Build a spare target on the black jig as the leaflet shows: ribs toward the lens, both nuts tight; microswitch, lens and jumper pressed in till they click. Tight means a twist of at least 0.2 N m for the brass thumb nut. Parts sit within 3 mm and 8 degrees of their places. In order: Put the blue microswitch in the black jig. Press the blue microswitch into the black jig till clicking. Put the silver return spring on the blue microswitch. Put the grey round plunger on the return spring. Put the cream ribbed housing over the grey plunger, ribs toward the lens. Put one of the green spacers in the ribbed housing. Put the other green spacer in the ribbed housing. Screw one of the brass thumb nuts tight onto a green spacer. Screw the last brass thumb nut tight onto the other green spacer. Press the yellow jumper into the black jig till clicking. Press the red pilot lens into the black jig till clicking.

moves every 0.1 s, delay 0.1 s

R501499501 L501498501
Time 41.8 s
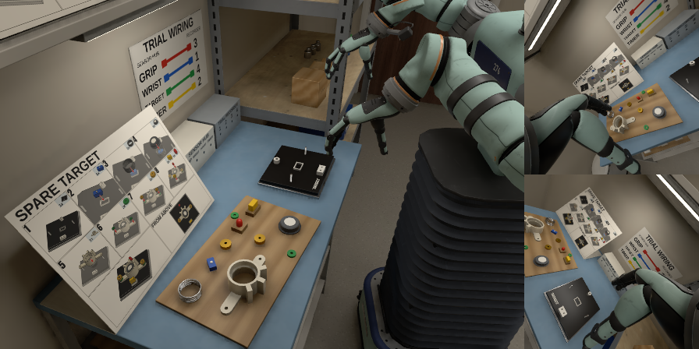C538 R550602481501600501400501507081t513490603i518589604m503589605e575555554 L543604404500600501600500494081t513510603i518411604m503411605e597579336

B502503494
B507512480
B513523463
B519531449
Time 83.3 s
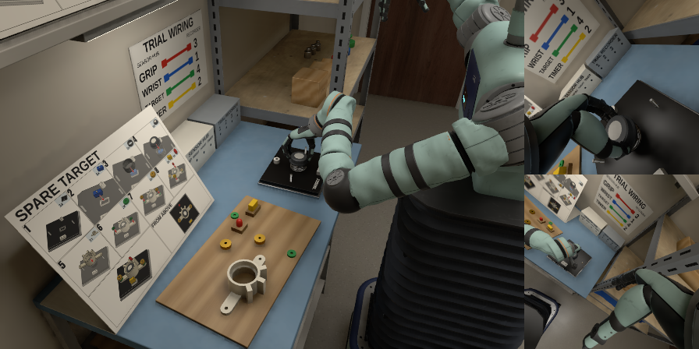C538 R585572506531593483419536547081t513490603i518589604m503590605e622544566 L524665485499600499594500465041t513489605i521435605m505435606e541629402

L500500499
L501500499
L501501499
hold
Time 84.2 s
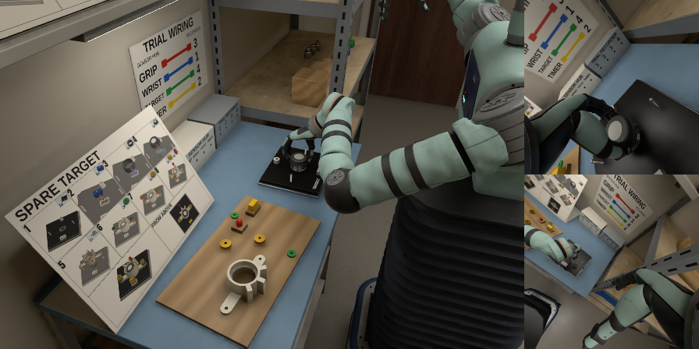C538 R585572506531593483419536547081t513490603i518589604m503590605e622544566 L524666485499600499594500465041t513490605i520436605m505435605e541629402

hold
L501499498t501487498i499505499m500507498
L501500498t500494500i500502500m500503500
L500499499t500501500i500499500m500499500
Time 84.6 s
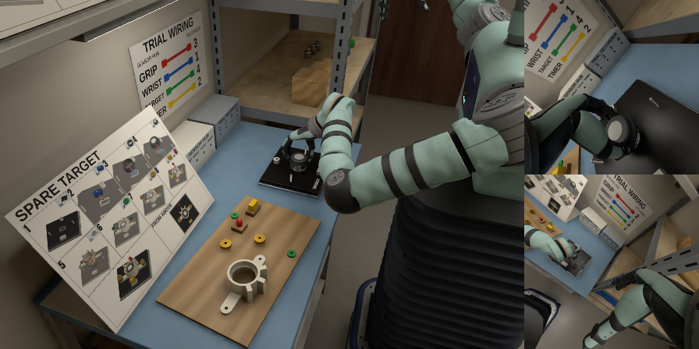C538 R585572506531593483419536547081t513490603i518589604m503590605e622544566 L524666485499600499594500465042t513490604i520436605m505435605e541629402

Li500499500
L501497499t500501500i500498500m500498500
L501494499t500502500i500498500m500498500
L501488499t500504500i500496500m500496500
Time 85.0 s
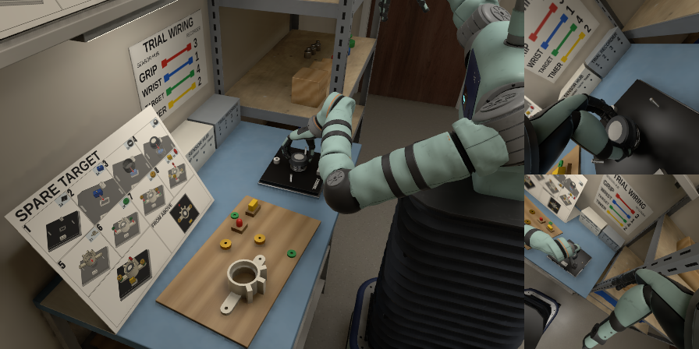C538 R585572506531593483419536547081t513490603i518589604m503590605e622544566 L524665485499600499594500465046t513492605i521434605m505433605e541629402

L500484497t500509500i500489500m500490500
L495484483500495500500t500513500i500485500m500485500
L489485467500490500500t500516498i499484500m500482500
L485488457500486500500i499489500m500486500e498502472
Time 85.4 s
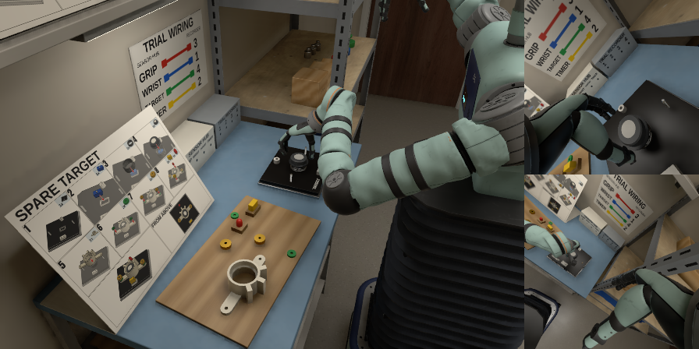C538 R585572507531593483419536547081t513490603i518589604m503590605e622544566 L521659478499600499596500472073t513505605i521419606m505419606e540629397

L482491453500483500500t500506499i499494500e499501470
L483493453500482500500i500496499e501503471
L484494454500482500500
L484495454500482500500
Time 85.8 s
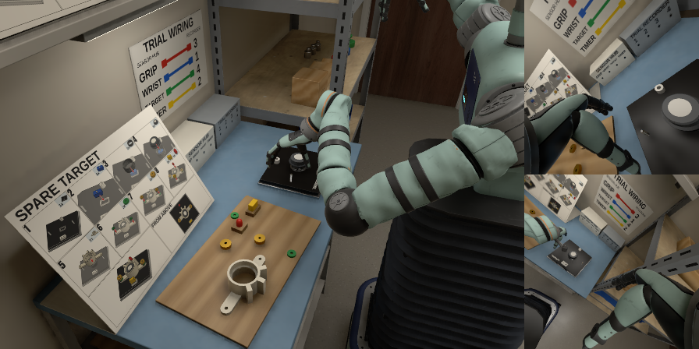C538 R585572506531593483419536547081t513490603i518589604m503590605e622544566 L514656458500600500600500497081t513511603i520412605m505411605e541630384

L484495453500481500500
L483495452499481500500
L483495451499482500500e503495472
L484495451500482500500
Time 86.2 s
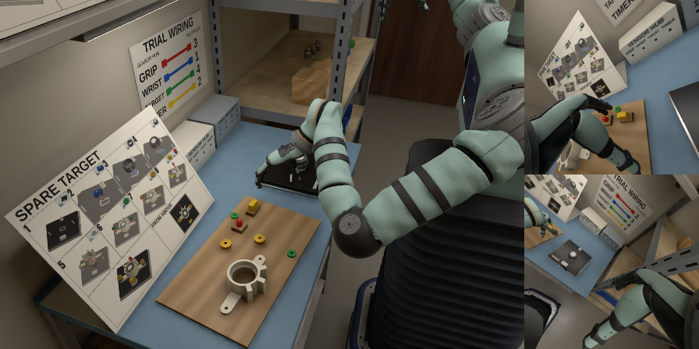C538 R585572506531593483419536547081t513490603i518589604m503590605e622544566 L507654440500600500598500521081t513510603i520411604m505411605e543631375

L484495451500482500500
L484497452499481500500
L484497453499481500500
L483498452500482500500
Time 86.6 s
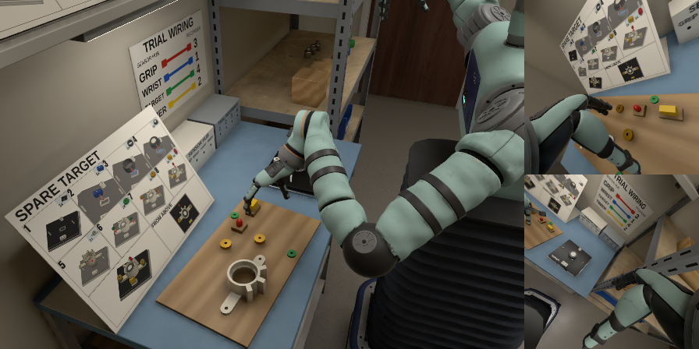C538 R585572506531593483419536547081t513490603i518589604m503590605e622544566 L499653416500600501586500550081t513510603i520411604m505411605e546626359

L483499451500482500500
L485501452500482500500e508494481
L487503455500483500500
L488506461499487501500
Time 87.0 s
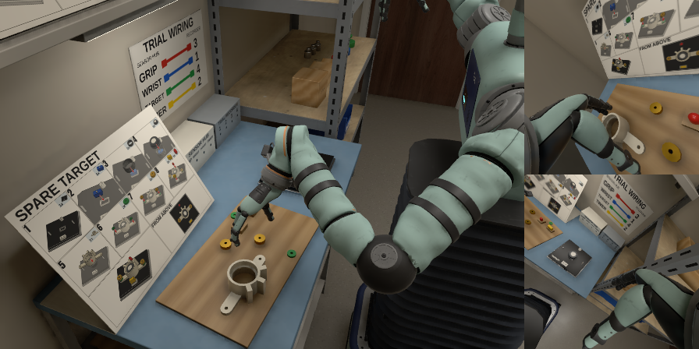C538 R585572506531593483419536547081t513490603i518589604m503590605e622544566 L493654398500600502572499569081t513510603i520411604m505411605e549623351

L489508467499491501500
L492508475
L495506482
L498503490
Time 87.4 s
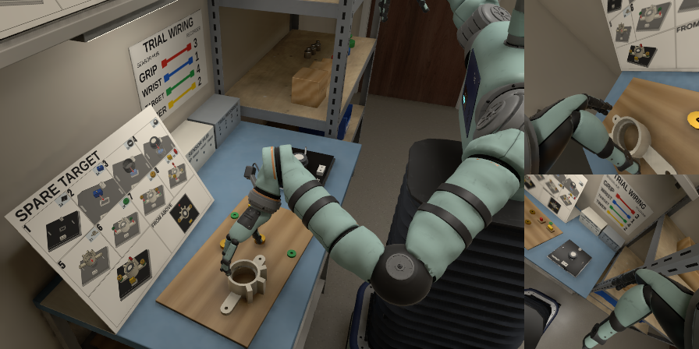C538 R585572506531593483419536547081t513490603i518589604m503590605e622544566 L488658383500600501564499577081t513510603i520411604m505411605e553622345

hold
hold
hold
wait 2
L502498501
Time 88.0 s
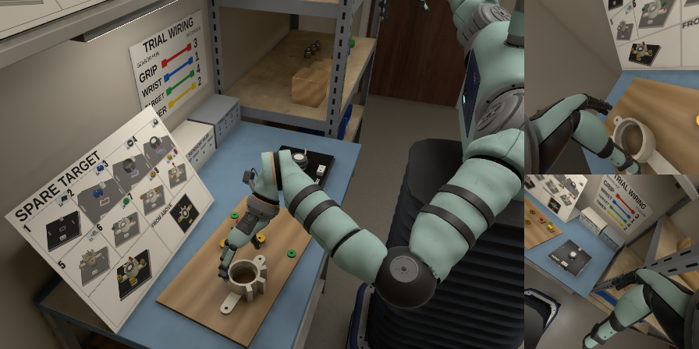C538 R585572506531593483419536547081t513490603i518589604m503590605e622544566 L488658383499600501564500577081t513510603i520411604m505411605e553622344

hold
hold
hold
L503506500
L504514500500499500500
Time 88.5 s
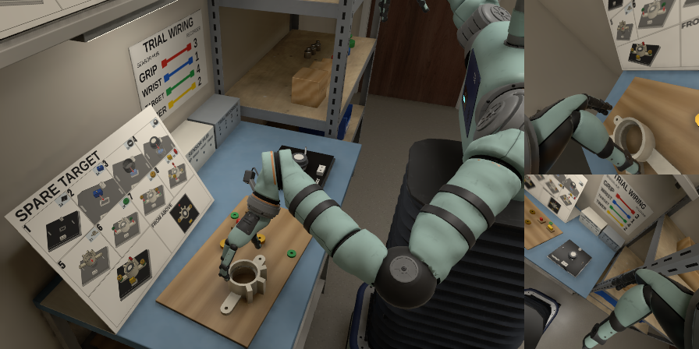C538 R585572506531593483419536547081t513490603i518589604m503590605e622544566 L488658383499600501564500577081t513510603i520411604m505411605e554623345

L503517500
L501517500
L501515499
L501511500
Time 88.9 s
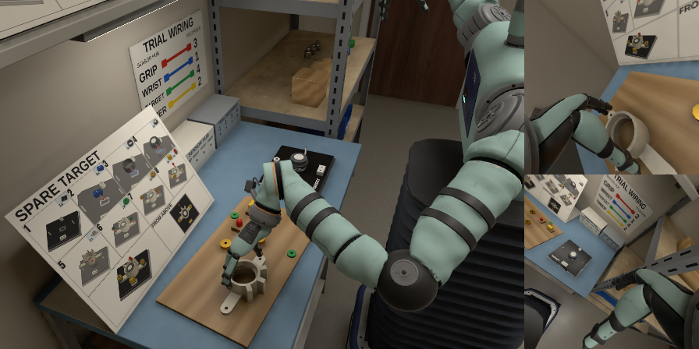C538 R585572506531593483419536547081t513490603i518589604m503590605e622544566 L489667383500600501563499577081t513510603i520411604m505411605e555626345

L501505500
hold
hold
hold
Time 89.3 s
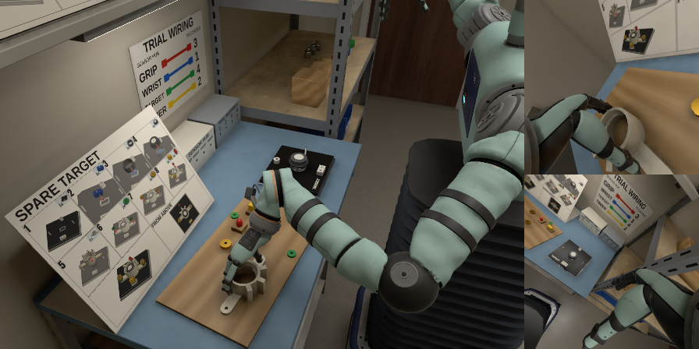C538 R585572506531593483419536547081t513490603i518589604m503590605e622544566 L489669383500600501563500577081t513510603i520411604m505411605e556626345

Lt500490501i500505501m500505500
Lt500485501i500511501m500511500
Lt500485501i500512501m500511500
Lt500489500i500512500m500511500
Lt500499500i500499500m500503500
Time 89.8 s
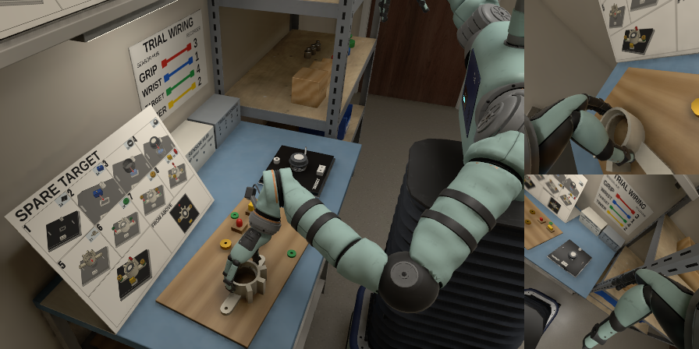C538 R585572506531593483419536547081t513490603i518589604m503590605e622544566 L489669383500600501563500577064t513498604i520422605m505421605e556626345

Lt500491501i500501501
Lt501482500i499504501m500504500
Lt501477499i499509501m500508500
L500497500t501480499m500510500
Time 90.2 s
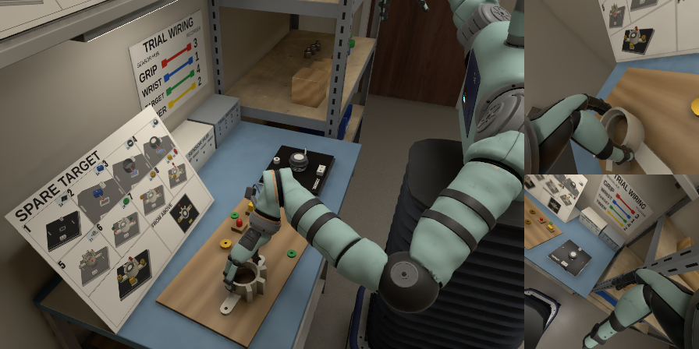C538 R585572506531593483419536547081t513490603i518589604m503590605e622544566 L489669383500600501563500577063t513496605i520420606m505420605e556626345

L500493500i499510500m500510499
L503489505500503500500
L506486514500508500500
L508486519500513500500
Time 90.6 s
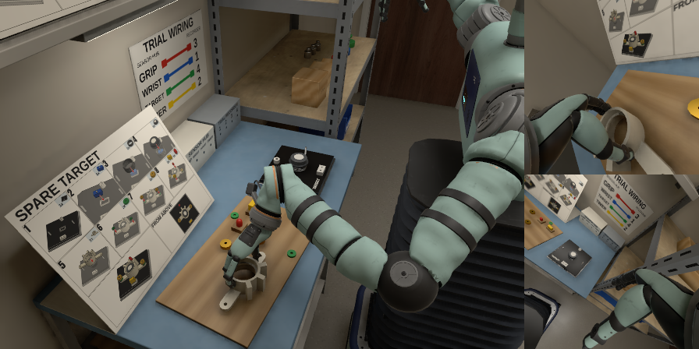C538 R584572506531593483419536547081t513490603i518589604m503590605e622544566 L489666386500600501568500574062t513496605i520421605m505421605e555626345

L508487519500517500500
L507489519500518500500
L508491519500518500500
L508492519500519500500
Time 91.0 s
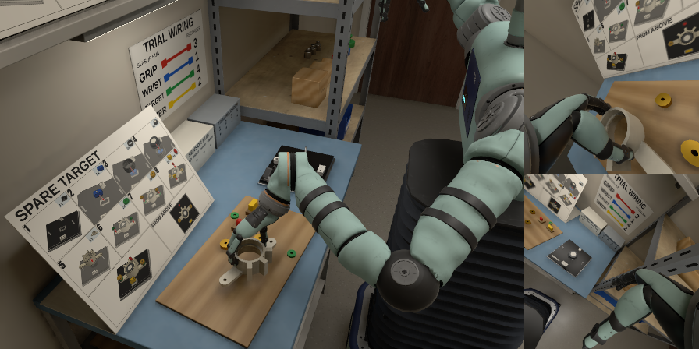C538 R585572506531593483419536547081t513490603i518589604m503590605e622544566 L493661394500600501585500553062t513496605i520421605m505421605e555624344

L508494519500519500500
L508494519501518500500
L508494520501518500500
L508494520500519500500
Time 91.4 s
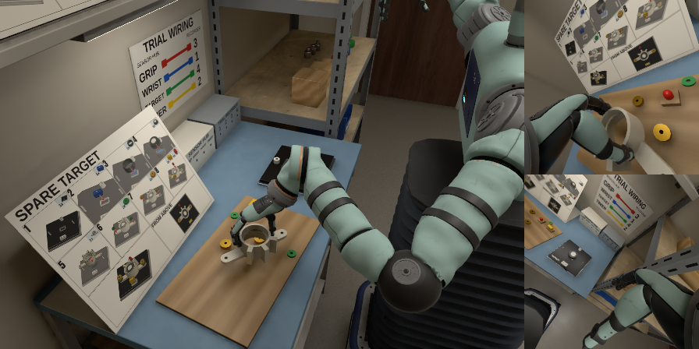C538 R585572506531593483419536547081t513490603i518589604m503590605e622544566 L496659403500600501596500527062t513496605i520421605m505421605e555623343

L508494519500519500500
L508494519500518500500
L507496519501518500500
L507496520501518500500
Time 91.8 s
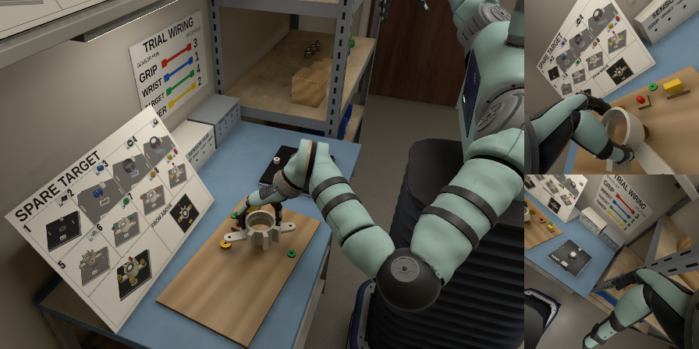C538 R585572506531593483419536547081t513490603i518589604m503590605e622544566 L499658411500600500600500502062t513496605i520421605m505421605e554622343

L508495520500518500500
L508495520500519499500
L509495520501519499500
L509495520501518500500t500481499i500509501
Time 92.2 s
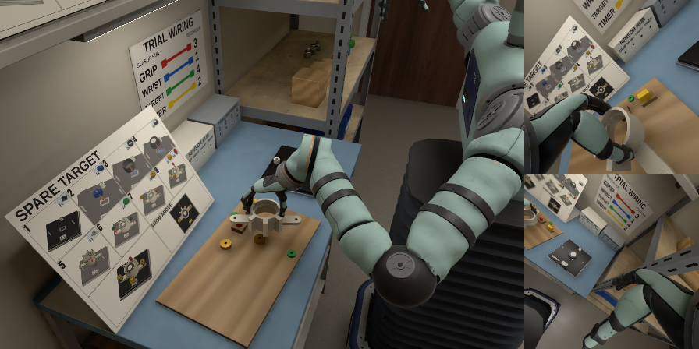C538 R585572506531593483419536547081t513490603i518589604m503590605e622544566 L502656421501600500596499471062t513496605i520421605m505421605e553621344

L508496519500518500500
L508496520500518500500
L508495521501519500500
L508495521501519500500
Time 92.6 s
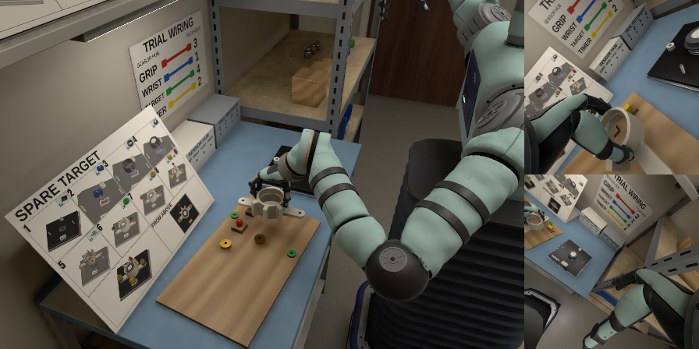C538 R585572506531593483419536547081t513490603i518589604m503590605e622544566 L505655430501600500583500445062t513496605i520421605m505420605e550621347

L508496520500518500500
L508496519500518500500
L508494519501518500500
L508494519501518500500
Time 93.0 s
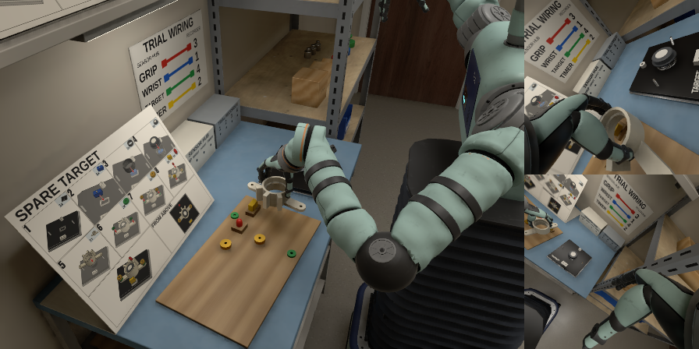C538 R585572506531593483419536547081t513490603i518589604m503590605e622544566 L508654437500600500568500426062t513496605i520421605m505420605e548620350

L508496519500519500500
L508497519500519500500
L508495519500518500500
L508495520500518500500
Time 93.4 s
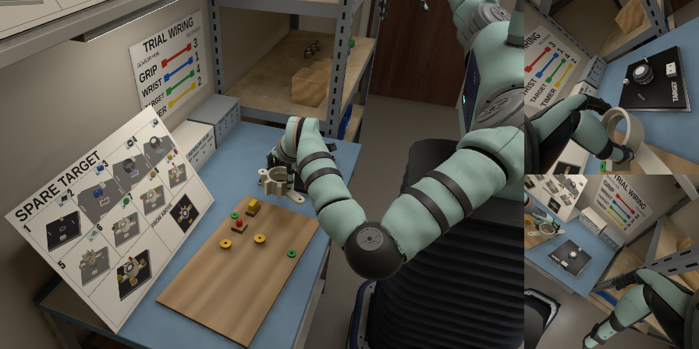C538 R585572506531593483419535547081t513490603i518589604m503590605e622544566 L512653447500600500541500409062t513496605i520421605m505420605e543620357

L508496520500518500500
L509497520501518499500
L508497519500518500500
L508497520500519500500
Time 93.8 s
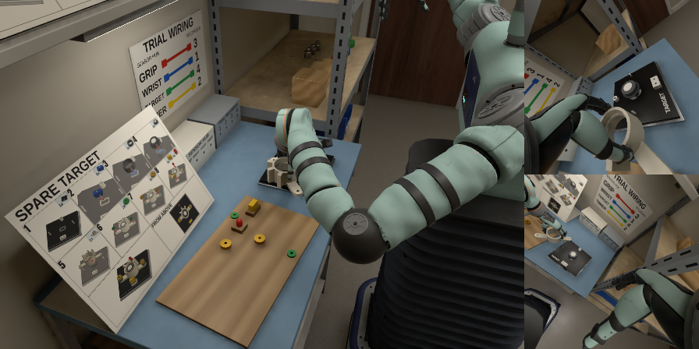C538 R585572506531593483419535547081t513490603i518589604m503590605e622544566 L515652456501600499514499401062t513496605i520421605m505420605e539619365

L508497520500519500500
L508497520500518500500
L508497520501518500500
L508498519501518500500
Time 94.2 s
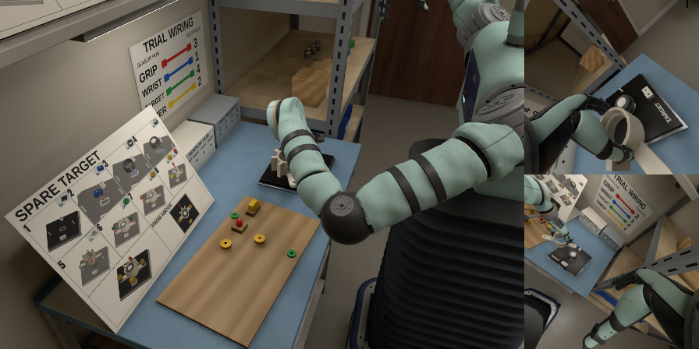C538 R585572506531593483419535547081t513490603i518589604m503590605e622544566 L518652465501600500485500401062t513496605i520421605m505420605e536619375

L508499519500518500500
L509499519500518500500
L509500519500518501500
L509502520500516501500
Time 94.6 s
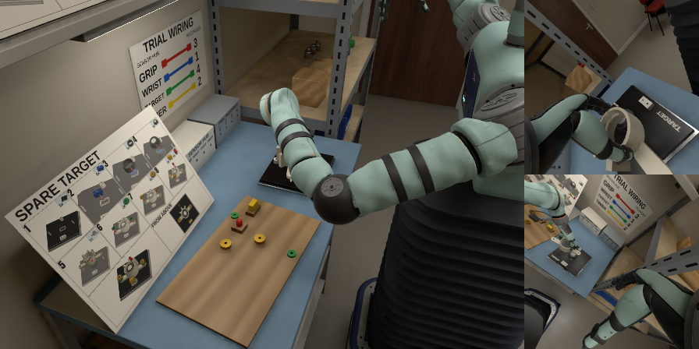C538 R585572506531593483419535547081t513490603i518589604m503590605e622544566 L520652472501600499461500408062t512496605i520421605m505420605e534618384

L510504522500513500500
L509506521500508500500
L508507518
L506505512
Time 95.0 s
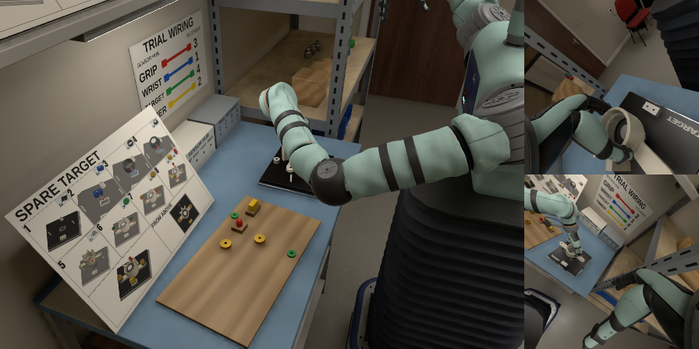C538 R585572506531593483419536547081t513490603i518589604m503590605e622544566 L524655482501600499446499416062t512496605i520421606m505420605e534618396

L503501505501500501500
L501499500
hold
hold
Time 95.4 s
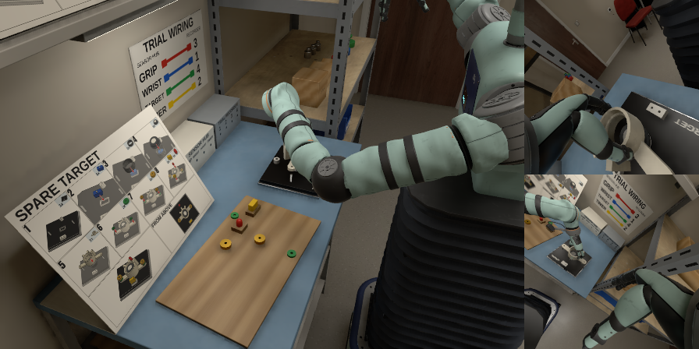C538 R585572506531593483419536547081t513490603i518589604m503590605e622544566 L525656484500600499446499416062t512496605i520421606m505420605e535619399

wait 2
L501498498
L500498497
L500498498t502481499
hold
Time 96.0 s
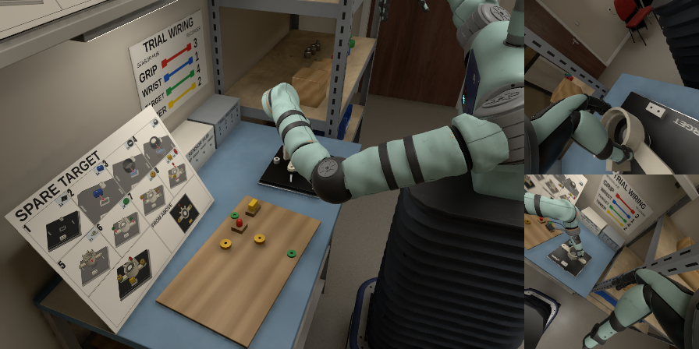C538 R585572506531593483419536547081t513490603i518589604m503590605e622544566 L525656484500600499446499416062t513496605i520421606m505420605e535619398

hold
L501499498
L500501496
L499502496
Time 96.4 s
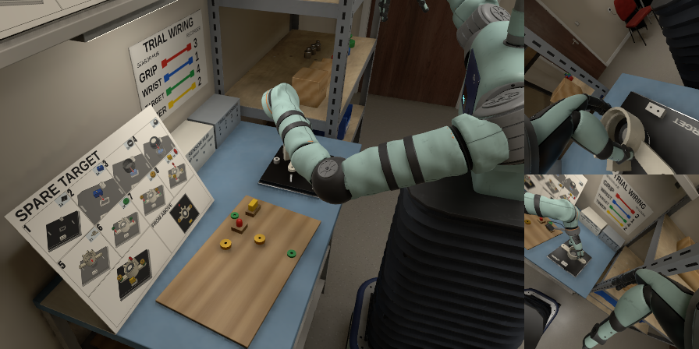C538 R585572506531593483419536547081t513490603i518589604m503590605e622544566 L524657483500600499446499416062t513496605i520421605m505421605e535619398

L499503497
L500503498
L501501499
L501500499
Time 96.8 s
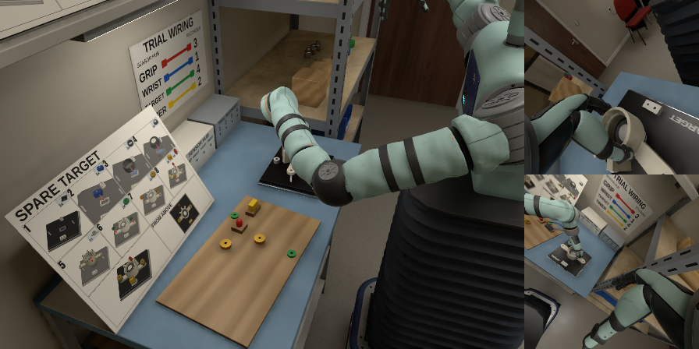C538 R585572506531593483419536547081t513490603i518589604m503590605e622544566 L524658483500600499446499416062t513496605i520421605m505421605e535620398

L501499499
hold
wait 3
L501499500500501500500
hold
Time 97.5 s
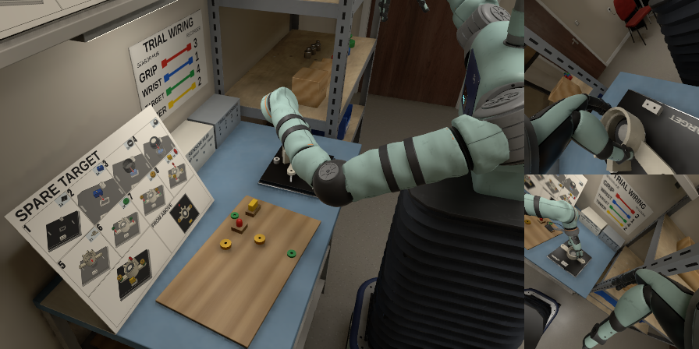C538 R585572506531593483419536547081t513490603i518589604m503590605e622544566 L524658483500600499446499416062t513496605i520421606m505421605e535620398

L501500499t500481499i499510501
L501501499
L501501499
L501502500
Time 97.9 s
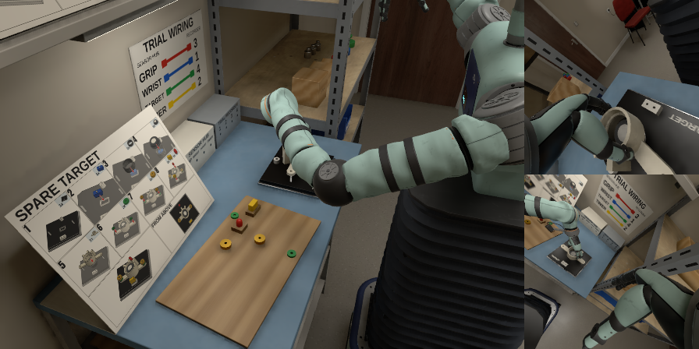C538 R585572506531593483419536547081t513490603i518589604m503590605e622544566 L524659483500600499446499416062t513496605i520421606m505421605e535620398

L501503500
L501504499
L501505499
L500497499
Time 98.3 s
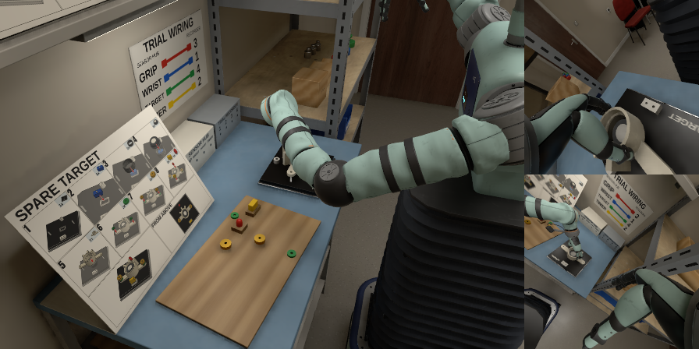C538 R585572506531593483419535547081t513490603i518589604m503590605e622544566 L524661483500600499446499416062t513496605i520421606m505421605e536621398

L500496499
hold
hold
hold
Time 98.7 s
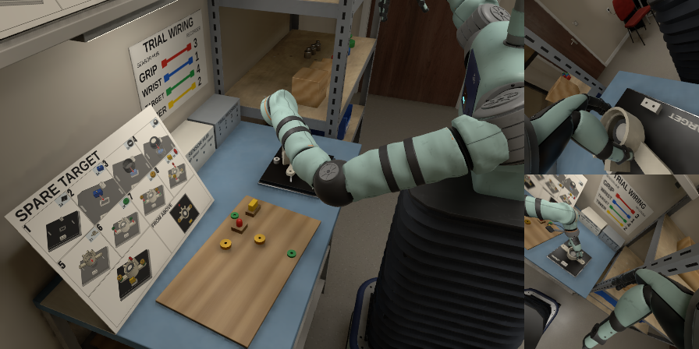C538 R584572506531593483419536547081t513490603i518589604m503590605e622544566 L524660483500600499446499416062t513496605i520421606m505421605e536621398

hold
hold
L501498499500499500500
hold
